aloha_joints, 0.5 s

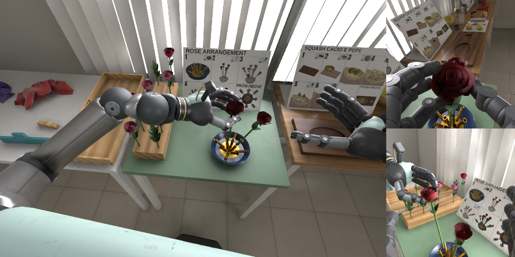R joints -9 38 34 132 -64 20 142, 461 -218 407, 54 84 -7, 84 -52 14, 126, tips 0 -75 145, 23 74 147, 0 74 147, -23 74 147. L joints 31 39 -34 130 -46 -23 146, 503 -32 346, 46 -83 -33, -89 -41 -22, 41, tips 0 30 145, 23 -20 146, 0 -29 146, -23 -7 146. Torso joints 779. Base. Camera 126 12 738, 59 11 -80, 18 -98 0
[0.536, 0.678, -0.602, 2.268, -0.811, -0.393, 2.543, 0.33, 0.000, 0.030, 0.145, 0.023, -0.020, 0.146, 0.000, -0.029, 0.146, -0.023, -0.007, 0.146, -0.161, 0.657, 0.587, 2.302, -1.114, 0.340, 2.473, 1.00, 0.000, -0.075, 0.145, 0.023, 0.074, 0.147, 0.000, 0.074, 0.147, -0.023, 0.074, 0.147, 0.779, 0.000, 0.000, 0.000]

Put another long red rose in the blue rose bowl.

[0.532, 0.658, -0.621, 2.267, -0.808, -0.395, 2.518, 0.21, 0.000, 0.024, 0.144, 0.023, -0.015, 0.145, 0.000, -0.025, 0.145, -0.023, -0.005, 0.145, -0.161, 0.657, 0.587, 2.302, -1.114, 0.341, 2.473, 1.00, 0.000, -0.075, 0.145, 0.023, 0.074, 0.147, 0.000, 0.074, 0.147, -0.023, 0.074, 0.147, 0.779, 0.000, 0.000, 0.000]
